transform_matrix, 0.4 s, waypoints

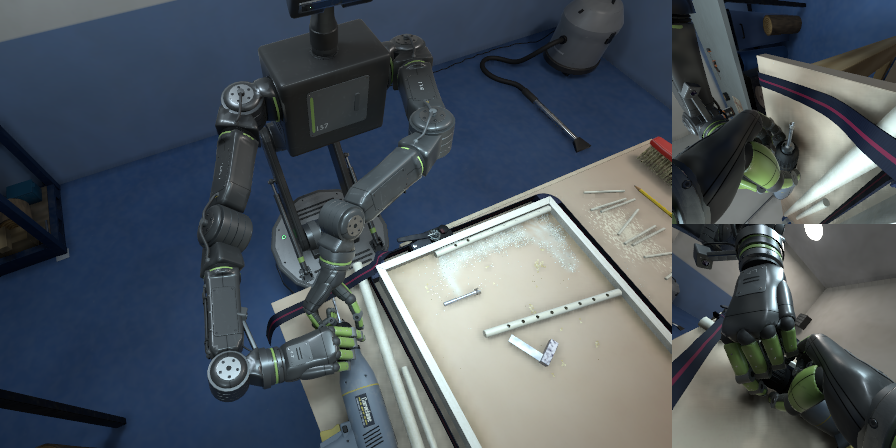R 625 -225 987, 10 64 -76, 10 75 65, 31, tips 15 15 124, 15 78 125, 6 44 74, -10 40 66, -21 39 59. L 597 -221 985, 80 15 -58, 13 90 41, 33, tips 15 -13 124, 15 -80 126, 6 -43 74, -10 -40 66, -21 -39 60. Camera 799 -320 1743, -48 21 -85, 41 91 -1
right matrix: -0.990 0.103 0.098 0.625 0.142 0.754 0.641 -0.225 -0.008 0.649 -0.761 0.987; gripper: 0.031; thumb: 0.015 0.015 0.124; index: 0.015 0.078 0.125; middle: 0.006 0.044 0.074; ring: -0.010 0.040 0.066; little: -0.021 0.039 0.059
left matrix: -0.582 0.127 0.803 0.597 0.401 0.904 0.148 -0.221 -0.707 0.408 -0.577 0.985; gripper: 0.033; thumb: 0.015 -0.013 0.124; index: 0.015 -0.080 0.126; middle: 0.006 -0.043 0.074; ring: -0.010 -0.040 0.066; little: -0.021 -0.039 0.060

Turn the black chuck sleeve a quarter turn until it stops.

right matrix: -0.986 0.122 0.111 0.626 0.165 0.751 0.640 -0.228 -0.006 0.649 -0.760 0.988; gripper: 0.023; thumb: 0.015 0.020 0.124; index: 0.015 0.072 0.125
left matrix: -0.580 0.135 0.804 0.597 0.407 0.902 0.142 -0.223 -0.706 0.409 -0.578 0.985; gripper: 0.026; thumb: 0.015 -0.018 0.124; index: 0.015 -0.074 0.126; little: -0.021 -0.039 0.059
